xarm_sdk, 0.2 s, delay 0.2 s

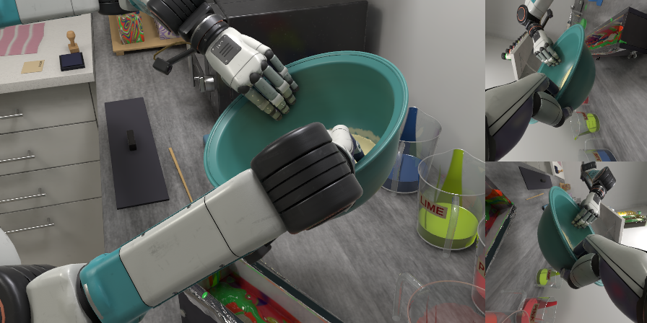R 586 -394 249, 62 17 -76, -7 98 16, 0, tips 15 45 120, 20 58 122, 4 59 122, -12 60 119, -27 63 108. L 570 -154 252, 64 -7 -77, -8 98 -16, 0, tips 16 -45 120, 20 -58 122, 5 -59 122, -12 -61 119, -27 -64 108. Camera 355 -886 649, 18 82 -54, 97 -24 -4
right.set_servo_cartesian([586.4, -394.3, 249.5, 167.9, 38.6, 176.1])
right.set_gripper_position(0)
right.move_thumb(15.0, 45.3, 120.0)
right.move_index(19.8, 58.3, 121.6)
right.move_middle(3.9, 58.6, 122.2)
right.move_ring(-12.2, 59.6, 119.2)
right.move_little(-27.5, 63.1, 108.1)
left.set_servo_cartesian([570.0, -153.9, 252.3, -168.6, 38.5, -168.1])
left.set_gripper_position(0)
left.move_thumb(15.6, -45.1, 120.2)
left.move_index(20.1, -57.7, 121.7)
left.move_middle(4.9, -59.3, 122.3)
left.move_ring(-12.0, -60.9, 119.2)
left.move_little(-27.2, -64.0, 108.2)

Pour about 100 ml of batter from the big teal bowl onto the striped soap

right.set_servo_cartesian([585.1, -453.1, 244.4, 164.3, 52.4, 173.1])
right.move_thumb(18.1, 70.3, 105.0)
right.move_index(19.9, 46.1, 117.3)
right.move_middle(4.8, 49.5, 117.7)
right.move_ring(-11.8, 55.0, 117.6)
right.move_little(-27.5, 59.0, 107.1)
left.set_servo_cartesian([568.0, -211.7, 246.6, -164.6, 52.6, -165.1])
left.move_thumb(19.7, -70.2, 105.1)
left.move_index(19.9, -44.3, 117.1)
left.move_middle(5.0, -49.7, 117.9)
left.move_ring(-11.6, -56.1, 117.6)
left.move_little(-26.9, -60.4, 107.9)
